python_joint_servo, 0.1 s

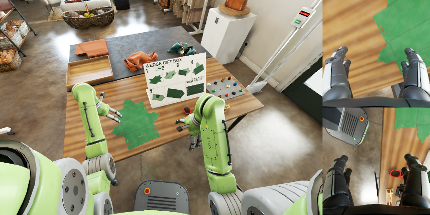R joints -12 -46 84 84 118 160 97, 375 -101 147, 4 15 -99, 88 46 11, 126, tips 18 -74 147, 18 74 147, -18 74 147, -18 -74 147. L joints 23 -14 56 77 63 -148 127, 464 347 97, 12 -1 -99, -2 -100 1, 126, tips 18 74 147, 18 -74 147, -18 -74 147, -18 74 147. Torso joints 709. Base. Camera 104 6 745, 57 4 -82, 7 -100 0
right.servo_j([-0.205, -0.802, 1.458, 1.465, 2.061, 2.795, 1.696])
right.gripper.move(0.126)
right.move_thumb(0.018, -0.074, 0.147)
right.move_index(0.018, 0.074, 0.147)
right.move_middle(-0.018, 0.074, 0.147)
right.move_ring(-0.018, -0.074, 0.147)
left.servo_j([0.407, -0.246, 0.984, 1.336, 1.108, -2.576, 2.212])
left.gripper.move(0.126)
left.move_thumb(0.018, 0.074, 0.147)
left.move_index(0.018, -0.074, 0.147)
left.move_middle(-0.018, -0.074, 0.147)
left.move_ring(-0.018, 0.074, 0.147)
torso.move(0.709)
base.move(0.000, 0.000, 0.000)

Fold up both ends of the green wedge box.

right.servo_j([-0.209, -0.784, 1.459, 1.442, 2.065, 2.792, 1.682])
right.move_thumb(0.018, -0.072, 0.147)
right.move_index(0.018, 0.072, 0.147)
right.move_middle(-0.018, 0.072, 0.147)
right.move_ring(-0.018, -0.072, 0.147)
left.servo_j([0.408, -0.247, 0.977, 1.345, 1.114, -2.583, 2.169])
left.move_thumb(0.018, 0.073, 0.147)
left.move_index(0.018, -0.072, 0.147)
left.move_middle(-0.018, -0.072, 0.147)
left.move_ring(-0.018, 0.072, 0.147)
